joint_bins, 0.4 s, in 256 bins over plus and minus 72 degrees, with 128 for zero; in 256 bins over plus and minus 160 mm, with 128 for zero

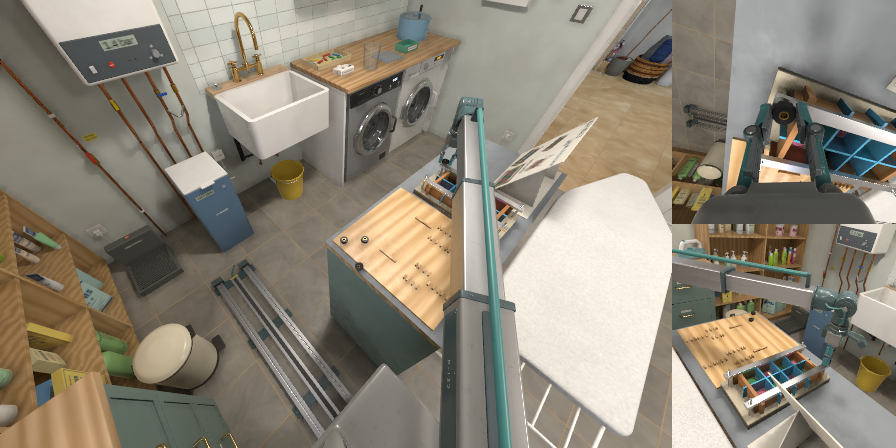R joints -31 93 291 292 0 -93 -170, 946 534 952, 0 1 -100, 35 -94 0, 29. Torso joints 630. Base. Camera 6 225 1613, 42 45 -79, 73 -68 0

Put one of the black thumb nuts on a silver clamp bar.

128 128 128 128 128 128 181 4 128 128 128 128
